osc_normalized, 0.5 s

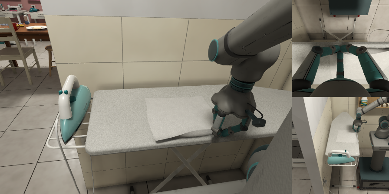R 321 -104 896, 6 0 -100, 50 87 3, 2, tips 0 -12 175, 9 4 175, -10 5 175. Camera -62 239 1294, 83 -17 -52, -17 -98 4

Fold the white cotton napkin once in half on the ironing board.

[0.063, -0.001, 0.037, 0.005, 0.427, 0.000, 1.00, 0.000, 0.000, 0.000, 0.000, 0.000, 0.000, 0.006, -0.002, 0.002]
